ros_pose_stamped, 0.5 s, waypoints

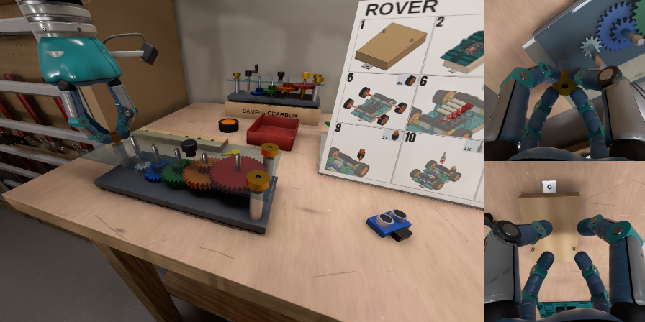R 407 -562 139, -1 0 -100, 62 78 0, 37, tips 0 -25 123, 26 0 123, 0 25 123, -25 0 123. L 302 343 84, 2 -1 -100, 35 -94 1, 19, tips 0 15 123, 14 0 123, 0 -17 122, -18 0 122. Base. Head 26 33. Camera 158 39 198, 75 37 -55, 44 -90 0
right_pose: {position: {x: 0.4067, y: -0.5621, z: 0.1388}, orientation: {x: -0.330, y: -0.944, z: 0.000, w: 0.003}}
right_gripper: {position: 0.0373}
right_thumb: {thumb_x: 0.0000, thumb_y: -0.0252, thumb_z: 0.1230}
right_index: {index_x: 0.0261, index_y: 0.0000, index_z: 0.1228}
right_middle: {middle_x: 0.0000, middle_y: 0.0255, middle_z: 0.1232}
right_ring: {ring_x: -0.0249, ring_y: 0.0000, ring_z: 0.1228}
left_pose: {position: {x: 0.3022, y: 0.3428, z: 0.0838}, orientation: {x: 0.984, y: 0.177, z: 0.007, w: 0.006}}
left_gripper: {position: 0.0187}
left_thumb: {thumb_x: 0.0000, thumb_y: 0.0149, thumb_z: 0.1229}
left_index: {index_x: 0.0143, index_y: 0.0000, index_z: 0.1226}
left_middle: {middle_x: 0.0000, middle_y: -0.0172, middle_z: 0.1223}
left_ring: {ring_x: -0.0178, ring_y: 0.0000, ring_z: 0.1222}
base: {forward: 0.0000, left: 0.0000, turn_left: 0.000}
head: {pan: 0.454, tilt: 0.577}

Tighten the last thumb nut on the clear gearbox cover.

right_pose: {position: {x: 0.4058, y: -0.5621, z: 0.1394}, orientation: {x: -0.330, y: -0.944, z: 0.000, w: 0.002}}
right_gripper: {position: 0.0371}
right_thumb: {thumb_x: 0.0000, thumb_y: -0.0250, thumb_z: 0.1226}
right_index: {index_x: 0.0265, index_y: 0.0000, index_z: 0.1226}
right_middle: {middle_x: 0.0000, middle_y: 0.0259, middle_z: 0.1227}
right_ring: {ring_x: -0.0248, ring_y: 0.0000, ring_z: 0.1224}
left_pose: {position: {x: 0.2992, y: 0.3436, z: 0.0851}, orientation: {x: 0.961, y: -0.278, z: 0.006, w: 0.000}}
left_gripper: {position: 0.0036}
left_thumb: {thumb_x: 0.0000, thumb_y: 0.0016, thumb_z: 0.1157}
left_index: {index_x: -0.0037, index_y: 0.0020, index_z: 0.1116}
left_middle: {middle_x: 0.0000, middle_y: 0.0003, middle_z: 0.1127}
left_ring: {ring_x: -0.0008, ring_y: 0.0020, ring_z: 0.1132}
